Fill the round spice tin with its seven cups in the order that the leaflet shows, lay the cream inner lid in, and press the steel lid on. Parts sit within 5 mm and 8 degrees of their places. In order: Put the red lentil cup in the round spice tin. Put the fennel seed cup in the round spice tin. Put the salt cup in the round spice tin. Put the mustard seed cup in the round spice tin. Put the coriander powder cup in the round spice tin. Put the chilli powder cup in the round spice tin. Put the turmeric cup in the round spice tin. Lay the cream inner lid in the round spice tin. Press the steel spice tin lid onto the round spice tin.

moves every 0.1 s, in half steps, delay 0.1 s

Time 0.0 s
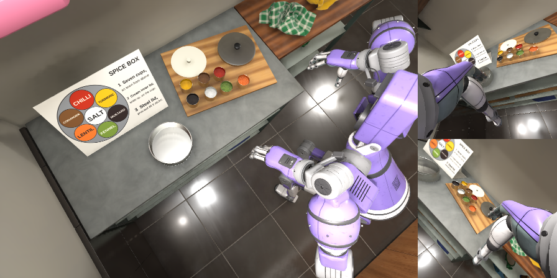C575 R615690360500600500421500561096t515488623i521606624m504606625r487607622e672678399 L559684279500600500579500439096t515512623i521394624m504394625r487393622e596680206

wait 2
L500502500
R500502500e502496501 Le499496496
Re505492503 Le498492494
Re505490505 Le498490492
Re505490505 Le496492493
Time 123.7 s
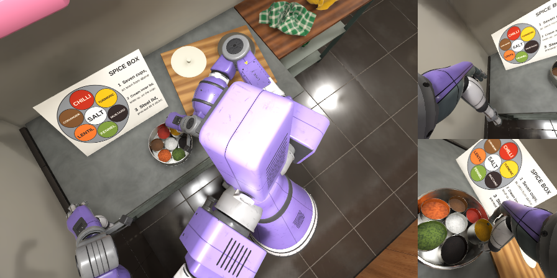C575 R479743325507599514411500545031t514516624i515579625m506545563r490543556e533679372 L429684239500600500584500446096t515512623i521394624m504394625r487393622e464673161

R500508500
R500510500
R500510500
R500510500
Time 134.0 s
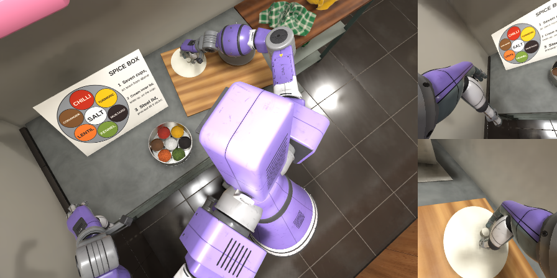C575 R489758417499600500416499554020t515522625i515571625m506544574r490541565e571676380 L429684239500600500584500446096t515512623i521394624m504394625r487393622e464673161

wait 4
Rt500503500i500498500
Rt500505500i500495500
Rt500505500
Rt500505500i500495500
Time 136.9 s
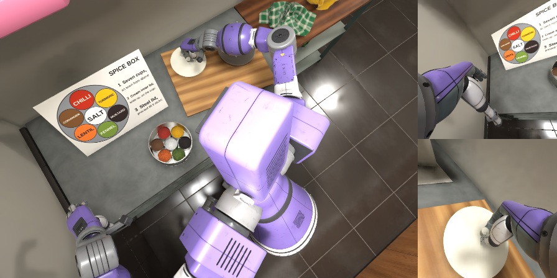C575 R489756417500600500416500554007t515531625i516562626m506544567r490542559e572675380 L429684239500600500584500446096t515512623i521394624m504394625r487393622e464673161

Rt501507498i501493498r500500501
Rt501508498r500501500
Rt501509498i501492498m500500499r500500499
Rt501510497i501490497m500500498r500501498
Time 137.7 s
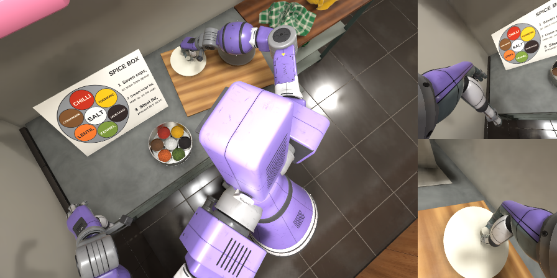C575 R489754417500600500416500554006t515532624i515562626m506544564r490543557e572674380 L429684239500600500584500446096t515512623i521394624m504394625r487393622e464673161

R501478496
R500472492
R502470483
R505472474
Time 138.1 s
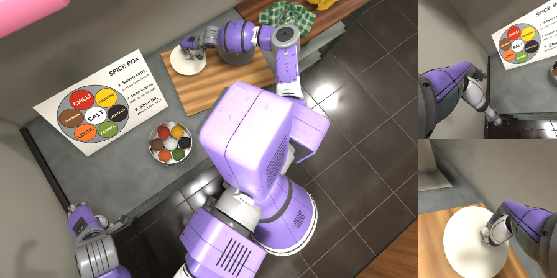C575 R489750416499600500416500554006t515532625i515562626m506545563r490543557e575673380 L429684239500600500584500446096t515512623i521394624m504394625r487393622e464673161

R508480461
R512488451
R512492445
R511490441
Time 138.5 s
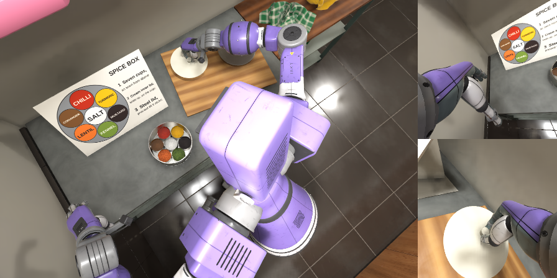C575 R490745408500600500416499554006t515532625i515562626m506545563r490543557e580672379 L429684239500600500584500446096t515512623i521394624m504394625r487393622e464673161

R512490439498498501500
R513490441
R513490441498496499500
R511490441
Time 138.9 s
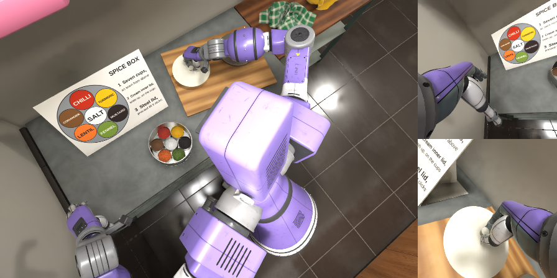C575 R493743396499600500416499554006t515532625i515562626m506545563r490543557e585671378 L429684239500600500584500446096t515512623i521394624m504394625r487393622e464673161

R511490441
R511490441500498500500
R508490438500496500500
R504492439
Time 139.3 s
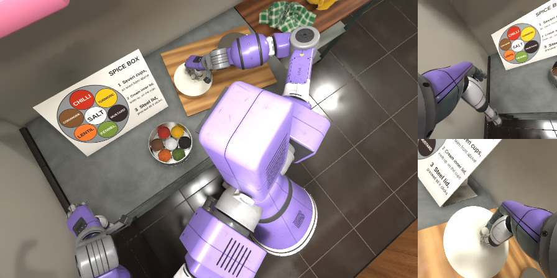C575 R496741384499600499415500552006t515532625i515562626m506545563r490543557e589671377 L429684239500600500584500446096t515512623i521394624m504394625r487393622e464673161

R500492440
R498492438500496500500
R494492441e485494506
R492492440
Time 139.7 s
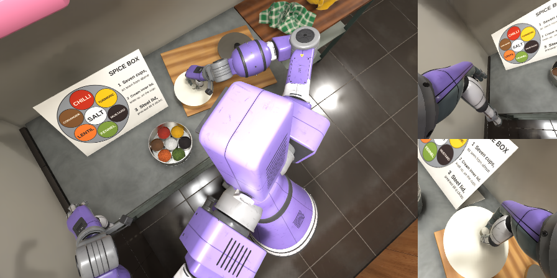C575 R496739371499600500414499550006t515532625i515562626m506545563r490543557e589672377 L429684239500600500584500446096t515512623i521394624m504394625r487393622e464673161

R490494441499498498500
R488496441499496498500
R484496440
R480496441498498501500
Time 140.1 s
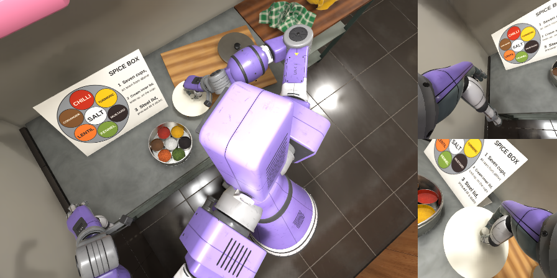C575 R494738358500600500413500548006t515532625i515562626m506545563r490543557e582671378 L429684239500600500584500446096t515512623i521394624m504394625r487393622e464673161

R478496444498496501500
R476496442
R475498445500498500500e433502504
R473500445500498500500e428500501
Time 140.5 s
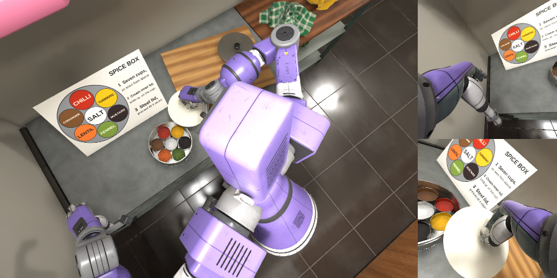C575 R490737346500600499412500547006t515532625i515562626m506545563r490543557e572673380 L429684239500600500584500446096t515512623i521394624m504394625r487393622e464673161

R473500445500498500500
R473498445500496500500
R472498443
R471500446500498500500
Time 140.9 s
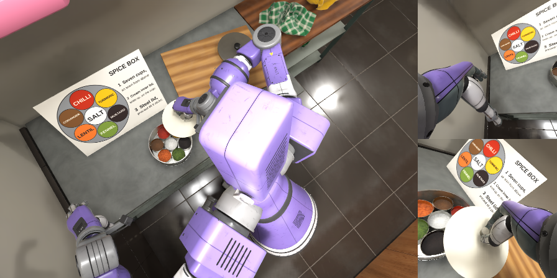C575 R484737335499600499411500545006t515532625i515562626m506545563r490543557e556674379 L429684239500600500584500446096t515512623i521394624m504394625r487393622e464673161

R471500446500498500500
R473498447
R474498449
R474498451
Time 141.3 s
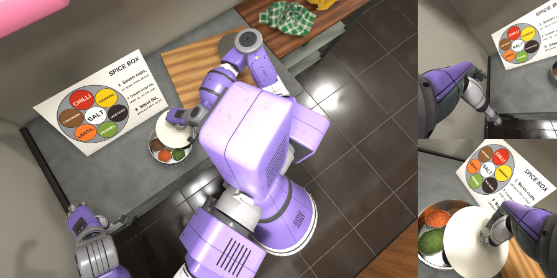C575 R478737323500600499410500544006t515532625i515562626m506545563r490543557e541676376 L429684239500600500584500446096t515512623i521394624m504394625r487393622e464673161

R478498456
R481500460
R485506469
R489512476
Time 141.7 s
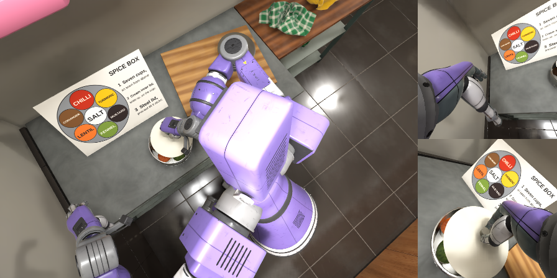C575 R473737314500600499410500544006t515532625i515562626m506545563r490543557e530678371 L429684239500600500584500446096t515512623i521394624m504394625r487393622e464673161

R494516487
R497518497
R500514500
R500510500e498498499
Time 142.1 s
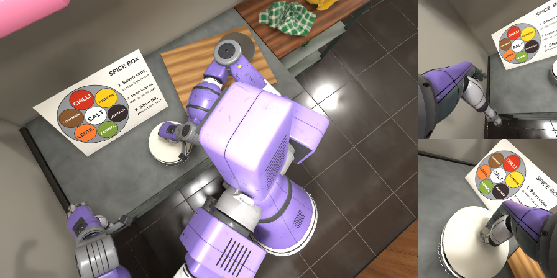C575 R472740311500600499410500544006t515532625i515562626m506545563r490543557e526680368 L429684239500600500584500446096t515512623i521394624m504394625r487393622e464673161

hold
hold
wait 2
R500502500
R500504500
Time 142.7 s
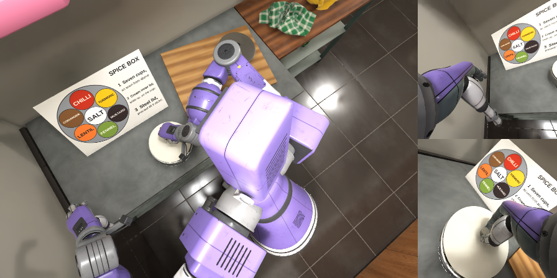C575 R472741311499600499410500544006t515532625i515562626m506545563r490543557e526680368 L429684239500600500584500446096t515512623i521394624m504394625r487393622e464673161

R501506502
R501506502
R501508502
R500508500
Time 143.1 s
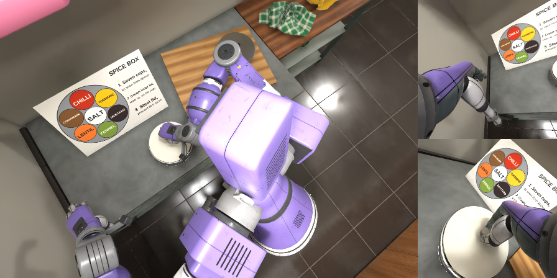C575 R472742311499600499410500544006t515532625i515562626m506545563r490543557e526681368 L429684239500600500584500446096t515512623i521394624m504394625r487393622e464673161

R500508500
R500508500
R500508500
R500508500
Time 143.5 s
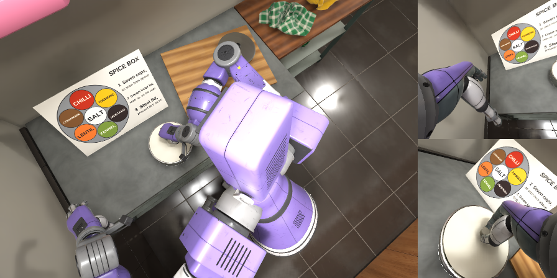C575 R472744311499600499410500544006t515532625i515562626m506545563r490543557e526682368 L429684239500600500584500446096t515512623i521394624m504394625r487393622e464673161

R499510498
R499510498
R500510500
R501510502
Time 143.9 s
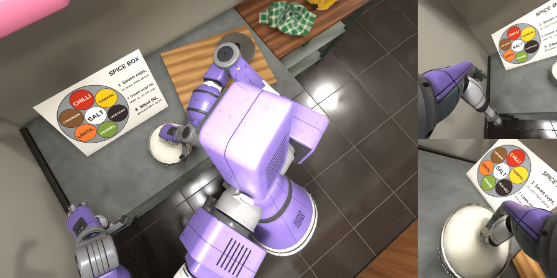C575 R472746311500600499410500544006t515532625i515562626m506545563r490543557e526683368 L429684239500600500584500446096t515512623i521394624m504394625r487393622e464673161

R501510502
R500508500
R499506498
R499506498
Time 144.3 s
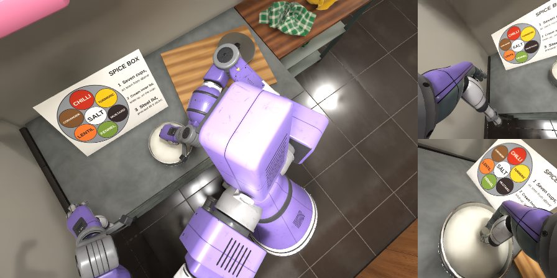C575 R472748311499600499410500544006t515532625i515562626m506545563r490543557e526684367 L429684239500600500584500446096t515512623i521394624m504394625r487393622e464673161

hold
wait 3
R500500500
R500502500
R500504500
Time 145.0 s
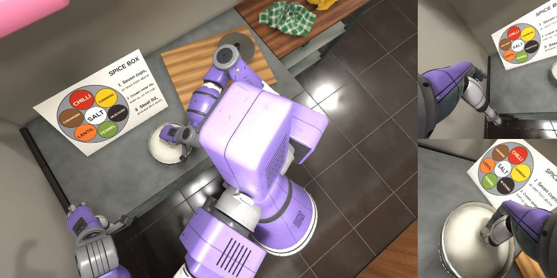C575 R472749311499600499410500544006t515532625i515562626m506545563r490543557e526685367 L429684239500600500584500446096t515512623i521394624m504394625r487393622e464673161

R500504500
R500504500
hold
R500500500
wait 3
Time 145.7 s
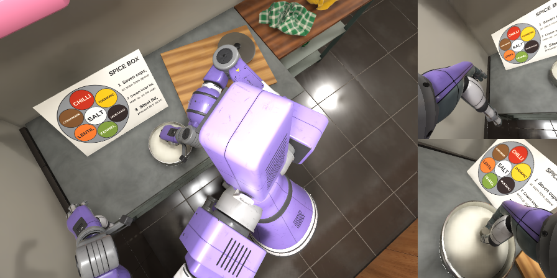C575 R472750311499600499410500544007t515532625i515562625m506545563r490543556e526685367 L429684239500600500584500446096t515512623i521394624m504394625r487393622e464673161

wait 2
Rt501506498i501494498r500500499
Rt500501500i500499500r500500499
Rt500499500i500501500r500500501
Rt500499500i500502500r500500501
Rt500498500i500502500
Rt500497500i500502500
Rt500493500i500507500m500500502r500499502
Ri500507500m500501504r500499505
Rt500496500i499507500m500499506r500499505
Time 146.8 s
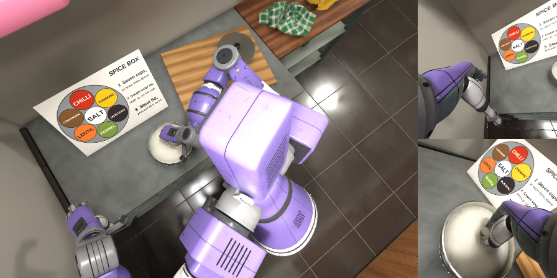C575 R472750311499600499410500544015t515526625i515567626m506545564r490542558e526685367 L429684239500600500584500446096t515512623i521394624m504394625r487393622e464673161

Ri500502500m500500506r500499505
Rm500499505r500499504
Rt500501500i500498500m500500502r500499503
Rm500500502r500499502
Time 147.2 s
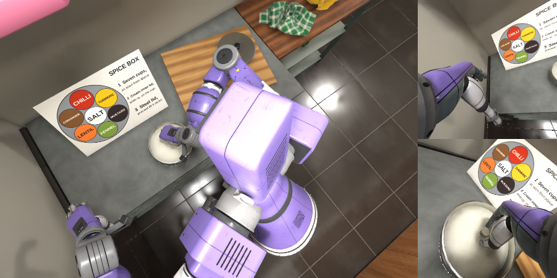C575 R472750311499600499410500544019t515524625i515571626m507544571r490541564e526685367 L429684239500600500584500446096t515512623i521394624m504394625r487393622e464673161

Rm500500502
hold
R500498500t500497500i500502500
R500494500t500491499i500509499m500499501
R500488500t500491500
R500478500i500506500
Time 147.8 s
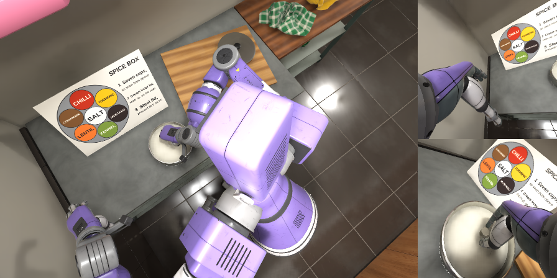C575 R472749311499600499410500544022t515522625i515573625m507544573r490540566e526685367 L429684239500600500584500446096t515512623i521394624m504394625r487393622e464673161

R501468502
R501458502t500499500
R505454509
R516458529
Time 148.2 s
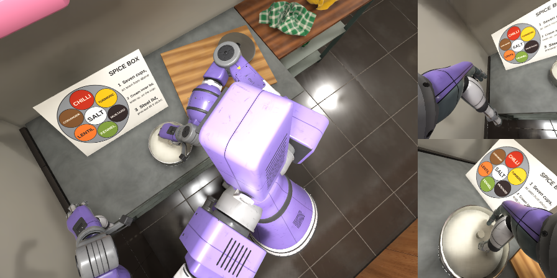C575 R472743311499600499410500544031t515515625i515579625m507543574r490540566e526681368 L429684239500600500584500446096t515512623i521394624m504394625r487393622e464673161

R530470548
R541484566500504500500
R545498575500510500500
R548502578500512500500
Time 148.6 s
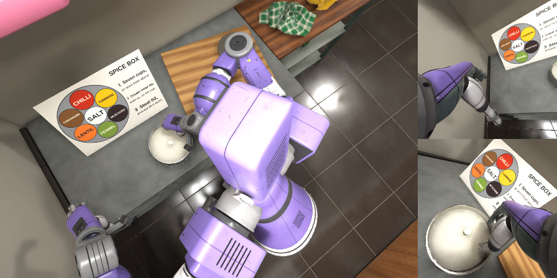C575 R477736320499600499411500545031t515515625i515579625m507543574r490540566e537676374 L429684239500600500584500446096t515512623i521394624m504394625r487393622e464673161

R548504576500510500500
R548502576500510500500
R550502578501512498500
R551502579501512498500e600484502
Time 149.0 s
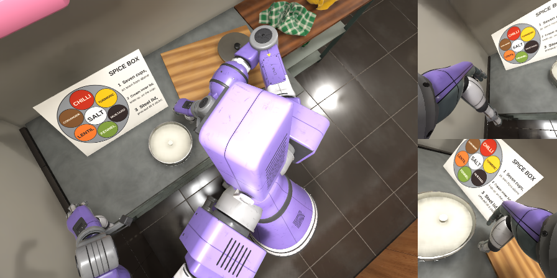C575 R487737336499600499414500552031t515515625i515579625m507543574r490540566e559675380 L429684239500600500584500445096t515512623i521394624m504394625r487393622e464673161

R548502578500512500500e600482495
R549502580500512500500
R551502579500512500500
R551502579500512500500
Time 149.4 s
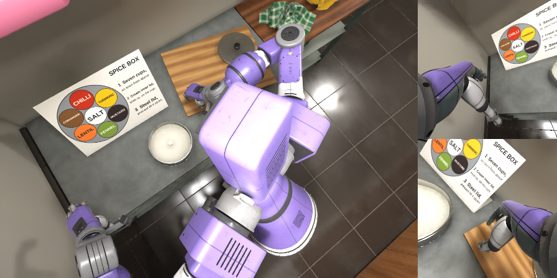C575 R497737353499600499419500559031t515515625i515579625m507543574r490540566e580672379 L429684239500600500584500445096t515512623i521394624m504394625r487393622e464673161

R550502578500512500500
R550502576502510499500
R550502578502510499500
R549502580500512500500
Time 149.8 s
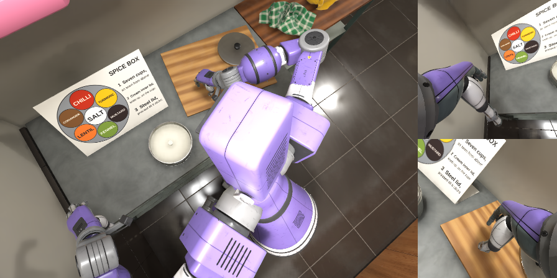C575 R508738369499600500424500565031t515515625i515579625m507543574r490540566e598671373 L429684239500600500584500446096t515512623i521394624m504394625r487393622e464673161

R548500578500512500500
R549500580500512500500
R548500576500512500500
R548500576502512499500
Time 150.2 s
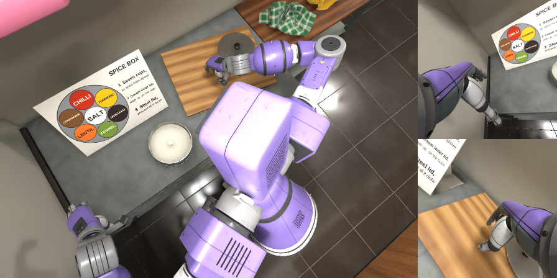C575 R518738386500600499430500571031t515515625i515579625m507543574r490540566e609670367 L429684239500600500584500446096t515512623i521394624m504394625r487393622e464673161

R548502578502512499500e525502485
R549502580500512500500e519504487
R546502579500512500500e514502492
R548500578502510499500e511498495
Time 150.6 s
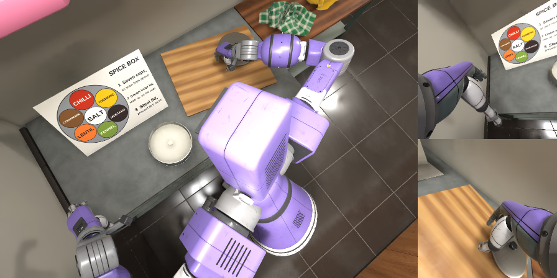C575 R528738402500600499436500577031t515515625i515579625m507543574r490540566e614670364 L429685239500600500584500445096t515512623i521394624m504394625r487393622e464673161

R550502578502510499500e507498496
R550502578500512500500e502500499
R547502574500512500500e497502503
R542502571502510499500e493502506
